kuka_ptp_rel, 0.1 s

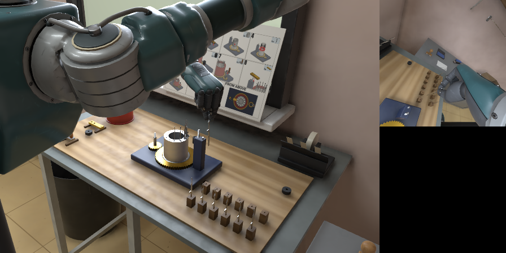R joints 109 26 -123 105 -79 106 0, 447 -160 244, -4 -11 -99, -31 -94 12, 0, tips 15 39 124, 17 50 125, 6 45 63, -10 42 56, -22 42 51. Torso joints 811. Base. Camera -275 -455 636, 79 38 -48, 45 -89 4

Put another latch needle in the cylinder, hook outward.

PTP_REL {A1 0.70, A2 -4.49, A3 0.52, A4 -3.88, A5 2.94, A6 0.40, A7 -0.35}
